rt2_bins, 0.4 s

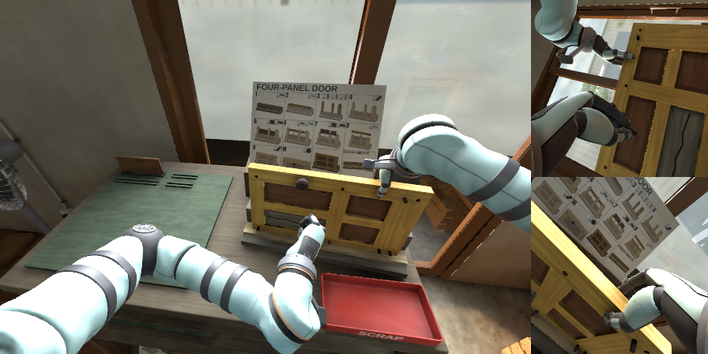R 567 -131 1094, 0 1 -100, 100 0 0, 17, tips 13 23 104, 20 52 106, 5 52 105. L 445 25 1050, 78 28 -56, -63 42 -66, 1, tips 13 -33 105, 20 -47 105, 6 -46 106. Base. Head 14 36. Camera 108 21 1459, 75 20 -63, 25 -97 -1

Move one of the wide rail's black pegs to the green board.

0 128 128 128 128 128 128 249 128 128 128 128 128 128 128 128 128 119 218 113 91 180 166 255 128 128 128 128 128 128 128 128 128 128 128 128 128 128
